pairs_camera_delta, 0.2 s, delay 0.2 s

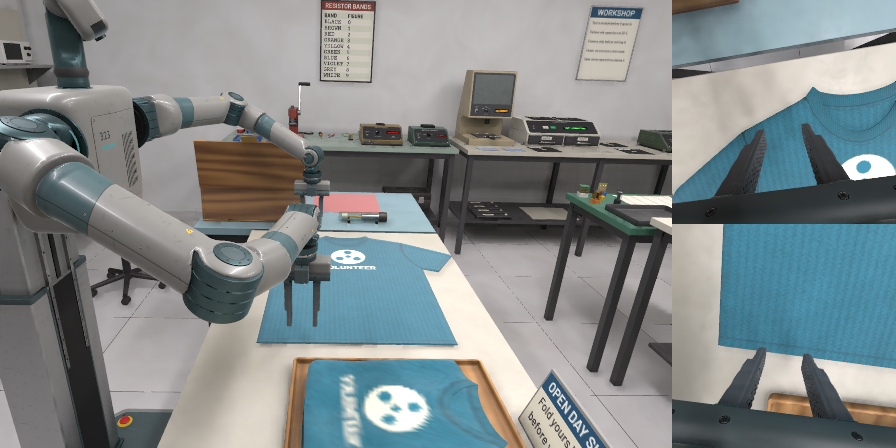R -81 232 1048, -3 94 35, 100 2 2, 50. L -93 -1 1644, -3 94 35, 100 3 2, 50. Base. Camera 651, 3 -94 -35

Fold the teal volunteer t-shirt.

R: position x=-6 y=-9 z=+26 | L: position x=-6 y=-10 z=+26 rotation rx=+0.1 ry=+0.0 rz=+0.0 | base forward=+4 left=-22 turn_left=+0.0
